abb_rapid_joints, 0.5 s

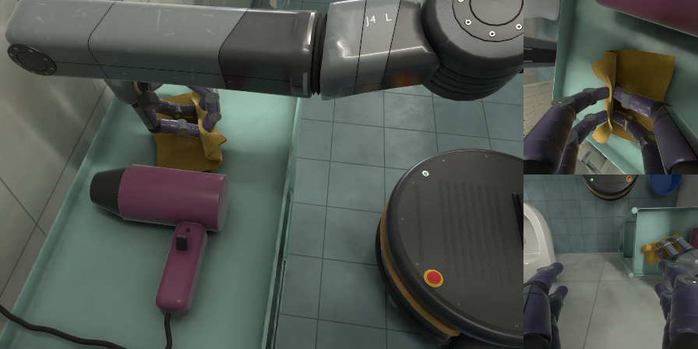R joints 109 13 -94 66 107 -98 -37, 730 -10 1101, 0 0 -100, 0 100 0, 151, tips 22 -87 176, 22 87 176, -22 87 176, -22 -87 176. L joints 73 20 -59 26 -107 111 27, 710 224 835, -42 -17 -89, 82 34 -45, 0, tips 22 10 174, 22 -9 174, -22 -11 174, -22 9 174. Torso joints 570. Camera 538 698 1356, 9 -58 -81, -99 -15 -1
T_ROB_R: MoveAbsJ [109.5,13.4,-93.8,65.8,107.0,-98.4,-37.0], vmax, fine, tool0;
T_ROB_R: g_MoveTo 151.3;
T_ROB_R: Set_thumb [22.1,-87.4,176.0];
T_ROB_R: Set_index [22.1,87.2,176.1];
T_ROB_R: Set_middle [-22.1,87.2,176.1];
T_ROB_R: Set_ring [-22.1,-87.2,176.1];
T_ROB_L: MoveAbsJ [73.5,19.8,-59.0,25.9,-107.3,110.6,27.2], vmax, fine, tool0;
T_ROB_L: g_MoveTo 0.0;
T_ROB_L: Set_thumb [21.8,10.2,174.1];
T_ROB_L: Set_index [22.1,-8.9,173.8];
T_ROB_L: Set_middle [-22.1,-10.5,174.5];
T_ROB_L: Set_ring [-22.1,9.3,173.9];
Set_torso [570.3];

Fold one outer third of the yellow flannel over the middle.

T_ROB_L: MoveAbsJ [73.6,19.7,-59.0,25.7,-107.3,110.7,27.1], vmax, fine, tool0;
T_ROB_L: Set_thumb [22.1,-9.4,163.8];
T_ROB_L: Set_index [22.1,19.5,157.8];
T_ROB_L: Set_middle [-22.1,19.3,157.7];
T_ROB_L: Set_ring [-22.1,-19.8,157.7];
